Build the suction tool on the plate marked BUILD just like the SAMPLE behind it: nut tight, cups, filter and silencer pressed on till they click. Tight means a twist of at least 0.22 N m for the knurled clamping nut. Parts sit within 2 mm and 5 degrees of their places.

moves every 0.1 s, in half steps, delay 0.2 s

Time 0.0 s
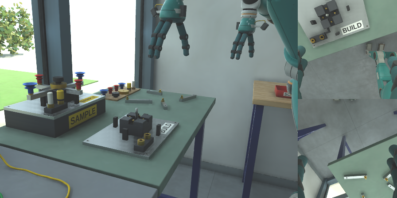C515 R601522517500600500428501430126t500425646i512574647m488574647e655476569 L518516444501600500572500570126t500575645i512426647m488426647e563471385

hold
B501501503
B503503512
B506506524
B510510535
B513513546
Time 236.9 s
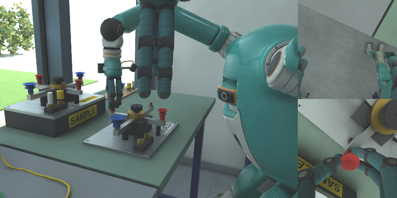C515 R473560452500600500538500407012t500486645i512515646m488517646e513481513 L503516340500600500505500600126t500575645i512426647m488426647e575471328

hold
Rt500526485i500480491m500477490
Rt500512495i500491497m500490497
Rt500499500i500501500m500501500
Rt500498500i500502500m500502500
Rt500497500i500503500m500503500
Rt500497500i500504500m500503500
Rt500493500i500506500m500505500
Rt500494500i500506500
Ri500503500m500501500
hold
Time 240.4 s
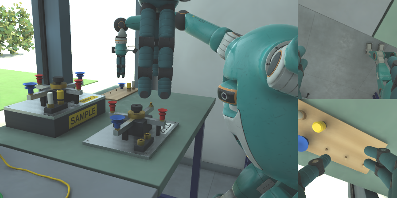C515 R468554570500600499511499401053t500464645i512535646m488535647e542487572 L503516340500600500505500600126t500575645i512426647m488426647e575471328

R495526598503506499500
R495534567502504501500
R498542535
R500530513502502501500
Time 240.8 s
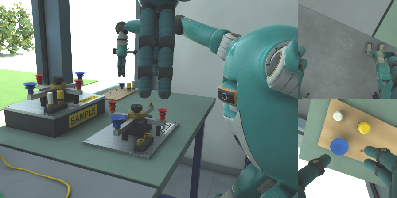C515 R467559593501600500506500400053t500464645i512535646m488535647e539493572 L503516340500600500505500600126t500575645i512426647m488426647e575471329

R500512504
R500502500
hold
R500502500t500502500i500498500m500498500
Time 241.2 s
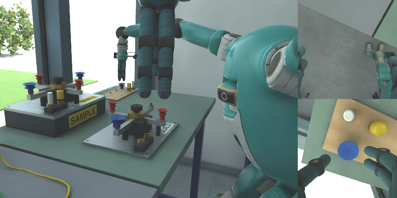C515 R467564596500600501505501400053t500464645i512535646m488535647e537496572 L503516340500600500505500600126t500575645i512426647m488426647e575471329

R498518499t500504500m500497500
R499538497t500501500i500499500m500498500
R499546497t500505500i500497500m500496500
R498542499t500499500i500499500m500499500
R497526501m500501500
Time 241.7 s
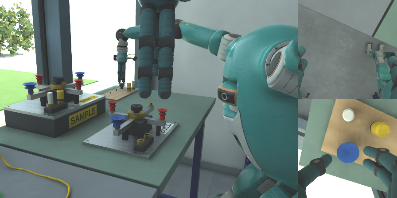C515 R467568596500600501505501400049t500467645i512533646m488533647e537498572 L503516340500600500505500600126t500575645i512426647m488426647e575471329

Rt500498500m500501500
hold
Rt500502500i500498500m500497500
Rt500505500i500495500m500495500
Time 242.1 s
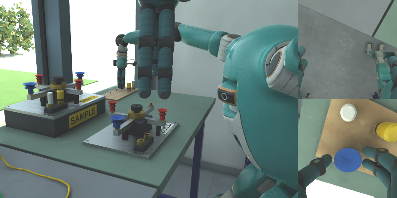C515 R466574596500600501505501400049t500466645i512532646m488532647e536501572 L503516340500600500505500600126t500575645i512426647m488426647e575471329

Rm500495500
Rt500505500i500495500m500495500
Rt500505500i500495500m500495500
Rt500505500i500495500m500495500
Rt500505500i500495500m500495500
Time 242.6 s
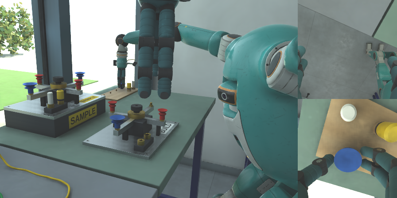C515 R466574596500600501505501400040t500471645i512528646m488527647e536501573 L503516340500600500505500600126t500575645i512426647m488426647e575471329

Rt500505500i500496500m500495500
Rt500505500i500496500m500495500
Rt500499500i500501500m500495500
Rt500509497i500493498m500493498
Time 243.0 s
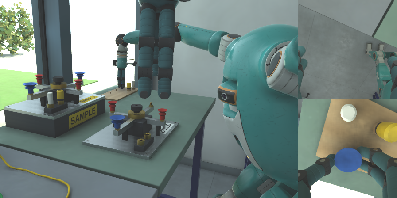C515 R466574596500600501505501400029t500476645i512523646m488522647e536501573 L503516340500600500505500600126t500575645i512426647m488426647e575471329

Rt500522491i500484494m500484494
Rt500529487i500479492m500480491
R501492498t500523490i500483494m500483493
R501480498i500482494m500482493e502484496
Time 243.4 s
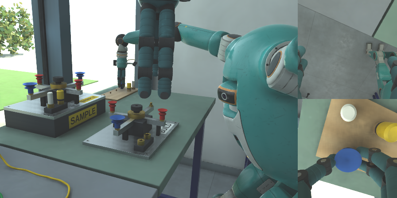C515 R466574596500600501505501400026t500477645i512521646m488520647e536501573 L503516340500600500505500600126t500575645i512426647m488426647e575471329

R500468500
R500460500
R502472501
R500488500
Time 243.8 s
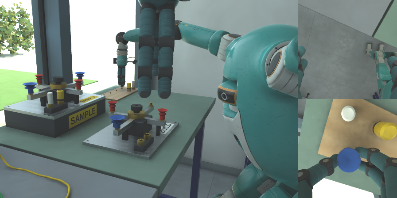C515 R466570596500600501505501400019t500482644i512519646m488517646e537498572 L503516340500600500505500600126t500575645i512426647m488426647e575471329

hold
hold
R503482486
R508466471498500499500
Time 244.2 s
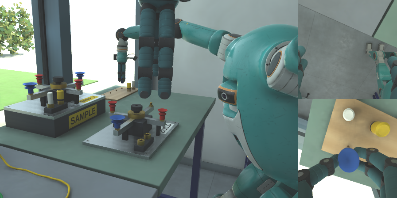C515 R467566596500600501505501400017t500483644i512517645m488516645e537497572 L503516340500600500505500600126t500575645i512426647m488426647e575471329

R517460448
R525468425
R530474401e537464515
R534480389498498499500t500519491i500485494m500484493e533468510
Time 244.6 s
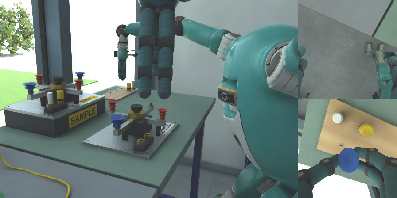C515 R468561590500600500505500400016t500483643i512517645m488516645e541493574 L503516340500600500505500600126t500575645i512426647m488426647e575471329

R536486384496498498500t500521491i500484494m500482493e526476506
R536490384t500524488i500482492m500480491
R536490386t500526486i500479491m500478490
R536488386497500496500
